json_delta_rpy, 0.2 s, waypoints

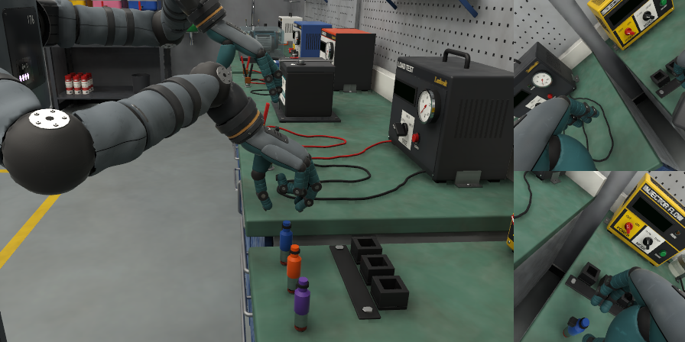R 523 -113 117, 4 5 -100, 100 0 4, 35, tips 15 21 124, 24 72 126, 6 71 126, -10 40 66, -22 39 59. L 466 69 249, 0 0 -100, -100 0 0, 96, tips 15 12 123, 21 -106 124, 4 -106 125, -13 -107 122, -28 -104 102. Camera 434 -775 426, 6 93 -36, 100 -6 1

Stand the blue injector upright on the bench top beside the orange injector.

{"right": {"position": {"x": -24.1, "y": -0.4, "z": 25.2}, "rotation": {"roll": 0.0, "pitch": 0.2, "yaw": 0.0}, "thumb": {"thumb_x": 0.1, "thumb_y": 0.1, "thumb_z": 0.0}, "index": {"index_x": 0.0, "index_y": -0.1, "index_z": -0.4}, "middle": {"middle_x": 0.0, "middle_y": -0.2, "middle_z": -0.4}, "ring": {"ring_x": -0.2, "ring_y": 0.3, "ring_z": -0.5}, "little": {"little_x": 0.1, "little_y": 0.2, "little_z": 0.0}}, "left": {"position": {"x": -0.1, "y": -0.1, "z": 0.1}, "rotation": {"roll": 0.0, "pitch": -0.1, "yaw": 0.0}}}
